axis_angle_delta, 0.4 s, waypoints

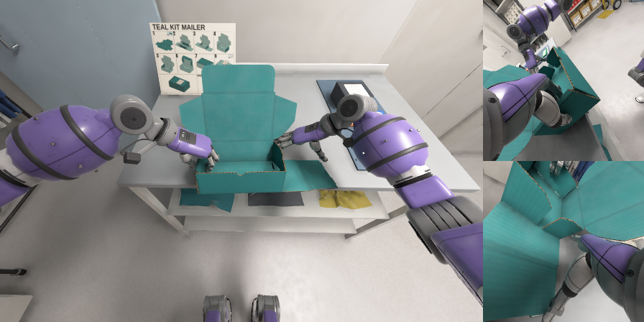R 518 -204 842, -4 -12 -99, 33 94 -12, 96, tips 17 -31 114, 27 142 99, 5 154 101, -17 145 97. L 432 113 904, 7 1 -100, -7 100 0, 15, tips 15 -30 124, 23 -60 124, 6 -60 123, -10 -43 56. Base. Head 0 54. Camera 150 0 1326, 58 0 -81, 0 -100 0

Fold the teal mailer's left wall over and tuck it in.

right position: 0.0 0.0 0.0; thumb: 0.0 0.0 0.0; index: 0.0 0.4 -0.5; ring: 0.0 0.0 0.0
left position: 0.4 -1.5 3.1; rotation: 0.00 0.06 1.00 7.1; gripper: 3.9; thumb: 0.0 1.0 0.0; index: 0.0 -1.6 0.1; middle: 0.0 -1.0 0.2; ring: 0.1 0.3 0.8
base: 0.0 0.0 0.0
head: 0.1 0.0
